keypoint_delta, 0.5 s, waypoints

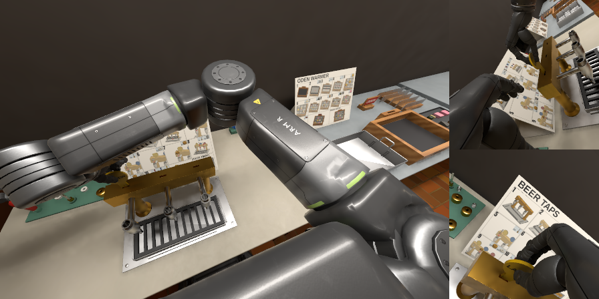R -302 367 210, -2 100 5, -35 -6 93, 0, tips 15 38 124, 24 52 126, 6 53 125, -10 43 56, -22 42 51. L -489 353 109, 26 94 22, -72 34 -61, 96, tips 15 12 123, 21 -106 124, 4 -106 125, -13 -107 122, -28 -104 102. Base. Head -20 49. Camera 627, 1 77 64, 100 -1 0

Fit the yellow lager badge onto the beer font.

R501505502501500495498499504t502514495i499495498m499494497r500500500l501499501 L501500500499500500498500500 B500500500 E500500
